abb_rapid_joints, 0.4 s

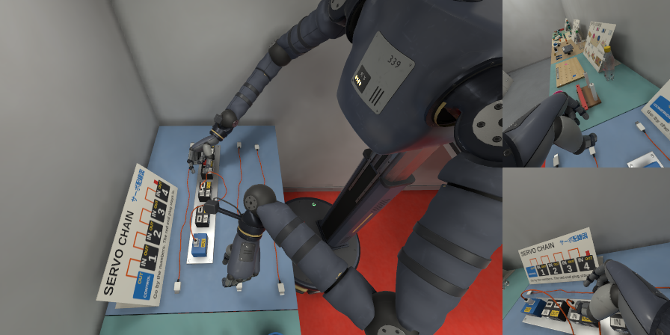R joints 21 44 -60 80 44 1 77, 533 -163 846, 19 83 -53, 96 -27 -9, 18, tips 15 24 125, 15 70 125, 6 43 74, -10 40 66, -21 39 60. L joints 33 35 -65 108 5 -108 142, 490 222 921, 35 -7 -93, -18 -98 0, 17, tips 15 -24 125, 15 -69 126, 7 -43 74, -10 -40 66, -22 -39 59. Torso joints 839. Base. Camera 471 370 1560, -15 -57 -81, -98 22 2
T_ROB_R: MoveAbsJ [20.7,44.1,-59.6,80.2,43.9,1.2,76.5], vmax, fine, tool0;
T_ROB_R: g_MoveTo 17.6;
T_ROB_R: Set_thumb [15.4,23.9,124.5];
T_ROB_R: Set_index [15.2,69.8,125.4];
T_ROB_R: Set_middle [6.1,43.3,73.9];
T_ROB_R: Set_ring [-9.7,40.3,66.1];
T_ROB_R: Set_little [-21.5,38.8,59.7];
T_ROB_L: MoveAbsJ [33.4,35.1,-65.4,107.9,5.5,-107.7,142.1], vmax, fine, tool0;
T_ROB_L: g_MoveTo 16.8;
T_ROB_L: Set_thumb [15.1,-24.5,124.7];
T_ROB_L: Set_index [15.3,-69.2,125.6];
T_ROB_L: Set_middle [6.6,-43.4,73.9];
T_ROB_L: Set_ring [-10.1,-40.3,66.1];
T_ROB_L: Set_little [-21.6,-39.1,59.4];
Set_torso [838.9];
Set_base [0.0,0.0,0.0];

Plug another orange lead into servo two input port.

T_ROB_R: MoveAbsJ [20.5,43.6,-59.1,80.2,43.7,0.7,76.3], vmax, fine, tool0;
T_ROB_R: g_MoveTo 17.5;
T_ROB_R: Set_thumb [15.4,23.4,124.7];
T_ROB_R: Set_index [15.2,69.5,125.4];
T_ROB_R: Set_middle [6.1,43.5,74.0];
T_ROB_R: Set_ring [-9.7,40.2,65.5];
T_ROB_R: Set_little [-21.3,38.8,59.7];
T_ROB_L: MoveAbsJ [33.4,34.9,-65.5,107.9,5.4,-107.9,142.1], vmax, fine, tool0;
T_ROB_L: g_MoveTo 16.5;
T_ROB_L: Set_thumb [15.2,-24.3,124.7];
T_ROB_L: Set_index [15.3,-69.3,125.6];
T_ROB_L: Set_middle [6.6,-43.4,74.0];
T_ROB_L: Set_ring [-10.2,-39.7,65.5];
T_ROB_L: Set_little [-21.6,-39.3,59.4];
Set_base [0.1,0.0,0.0];
